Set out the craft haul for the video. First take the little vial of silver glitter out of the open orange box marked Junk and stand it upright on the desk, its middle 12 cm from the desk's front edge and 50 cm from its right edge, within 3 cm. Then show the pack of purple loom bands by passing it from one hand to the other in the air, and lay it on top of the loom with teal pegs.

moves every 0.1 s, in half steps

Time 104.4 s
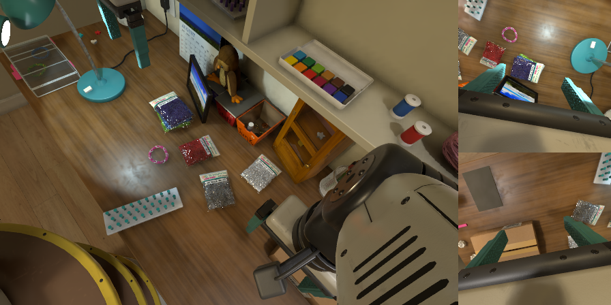C560 R532604257500600500432500573110e482486203 L453592363500600500432500574110e408493293

R498498499500500500460 L499498497
R498502511501500498460
R495508530506500494460
R491518556511500490500
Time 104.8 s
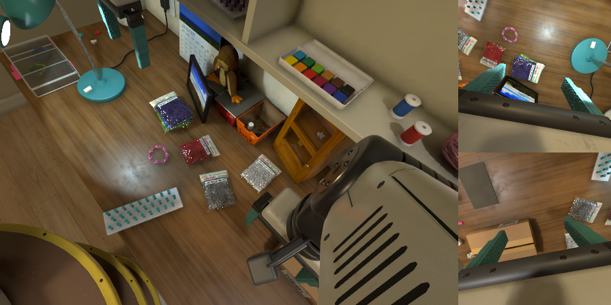C560 R532605262503600503432500574104e483486204 L453592363500600500432500574110e408493293

R486526579514500485500
R482530597516500482460
R479530605516500482466
R481530606519500481500
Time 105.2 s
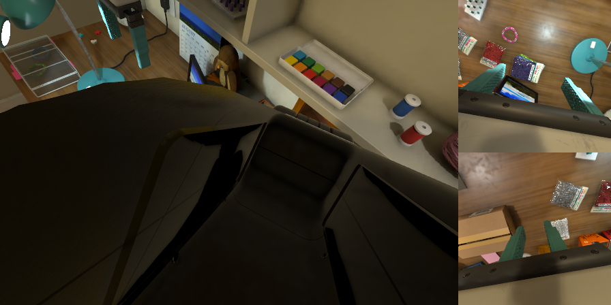C560 R528612283515598513432500574038e481489214 L453592363500600500432500574110e408493293

R481528606519500481500
R483530607519500481500
R487532608516500482500
R493534606515500483500
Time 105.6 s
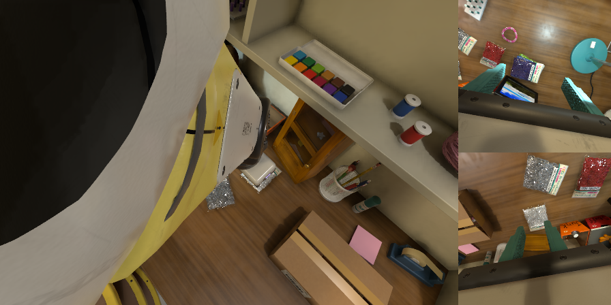C560 R525619307527593525432500574038e476494231 L453592363500600500432500574110e408493293

R497536607514500485500
R506536605513500487500
R510536601513500487500
R514538598512500489500 L499498497
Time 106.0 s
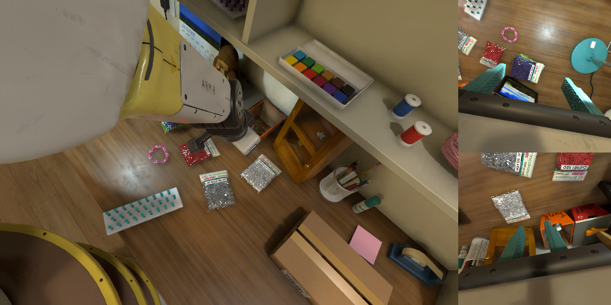C560 R526628329535588532432500574038e469506250 L453592363500600500432500574110e408493293

R518538596510500492500
R525534589507500493500
R525530581506500494500
R521524565505500496500
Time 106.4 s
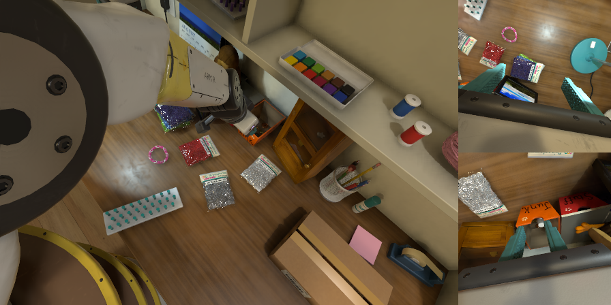C560 R530635349539585536432500574038e469521263 L453592363500600500432500574110e408493293

R519516542505500496500
R511506524
R505500508
hold
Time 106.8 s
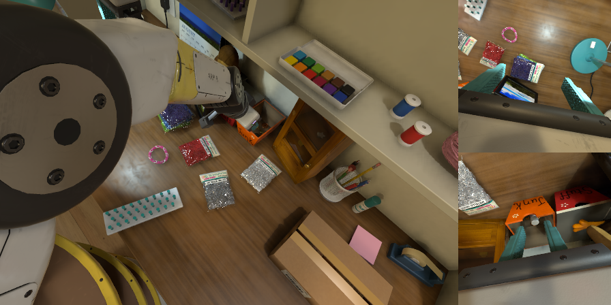C560 R532637353540584537432500574038e470527266 L453592363500600500432500574110e408493293

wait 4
R500496496
hold
hold
R499500497
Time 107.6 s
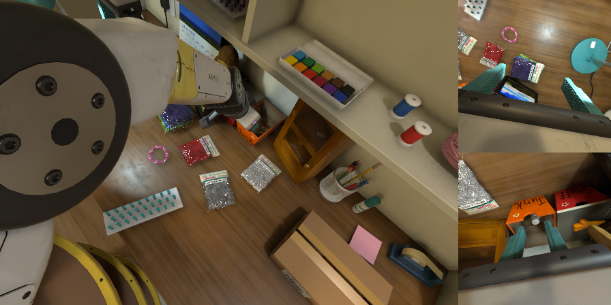C560 R533637353540584537432500574038e470526266 L453592363500600500432500574110e408493293

R503510502
R509522508
R513532513
R517534515
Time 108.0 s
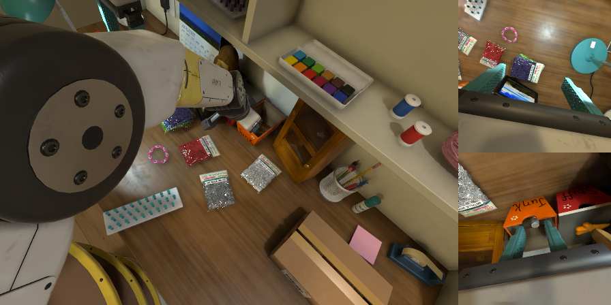C560 R534642355540584537432500574038e472531268 L453592363500600500432500574110e408493293

R517538515
R515538514
R511528512
R509518508
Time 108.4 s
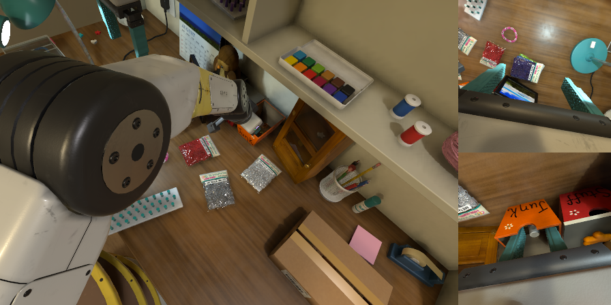C560 R538650359540584537432500574038e475540271 L453592363500600500432500574110e408493293

R503508502
hold
R499498497
R499498497500500500462
hold
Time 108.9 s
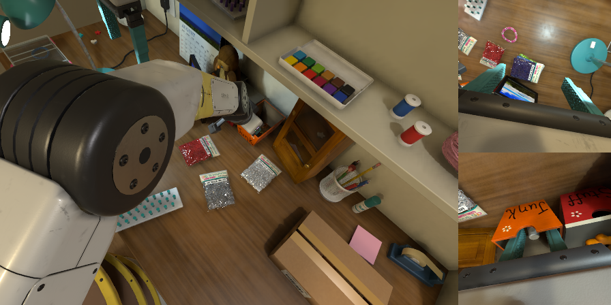C560 R538651359540584537432500574038e476542271 L453592363500600500432500574110e408493293

hold
hold
hold
hold
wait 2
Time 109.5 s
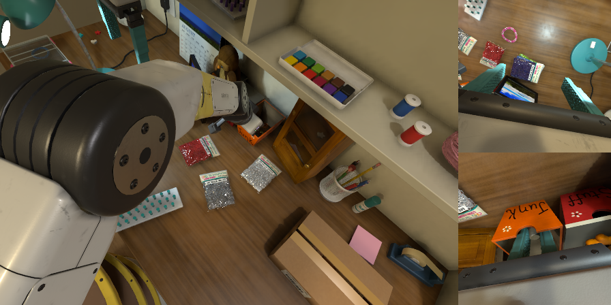C560 R538651359540584537432500574018e476542271 L453592363500600500432500574110e408493293

R499478497
R499456497501500498500 L499500497500498500460
R498432496502500497500 L500504496500494500460
R497420493505498496500 L501510494500486500460
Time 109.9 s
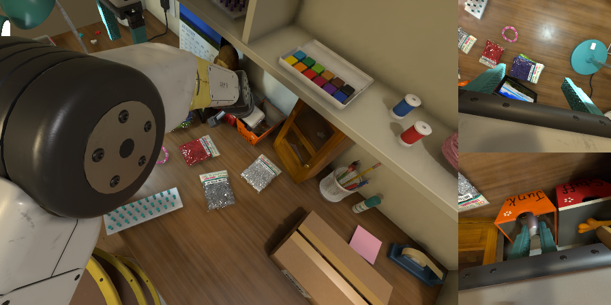C560 R538640359542582538432500573018e474536270 L453593363500600500430500571110e408493293

R489418484505496496500 L504520490500476500500
R477428472502492497500 L507528488500468500460
R461450450501484498500 L509532489502464501471
R448474428500474500500 L508532491503462499500
